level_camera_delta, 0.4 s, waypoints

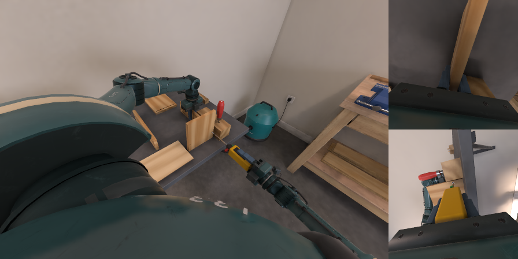R 193 501 332, -59 0 80, 0 100 0, 42. L -12 517 606, -1 100 1, 80 0 60, 15. Base. Head 43 46. Camera 545, 0 72 70, 100 0 0

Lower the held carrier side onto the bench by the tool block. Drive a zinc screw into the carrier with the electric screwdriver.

R500501502501499499490 L500513499499500500485 B500500500
